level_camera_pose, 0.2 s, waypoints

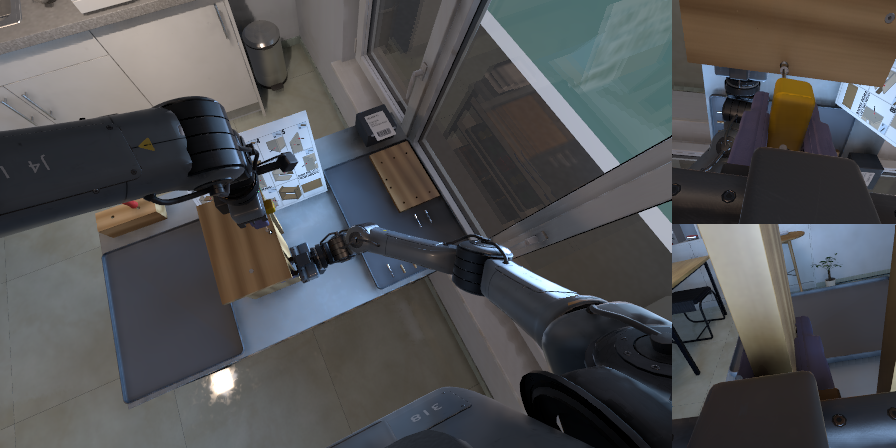R -175 774 121, -93 1 -38, -38 0 93, 20. L -155 539 206, -1 100 0, -33 0 94, 26. Base. Camera 965, 0 94 33, 100 0 0
R456693280407501462462500593020 L461635301499600500467500594026 B500500500

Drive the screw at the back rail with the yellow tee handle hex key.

R456693280408500461461500592000 L462636301500600500515500599000
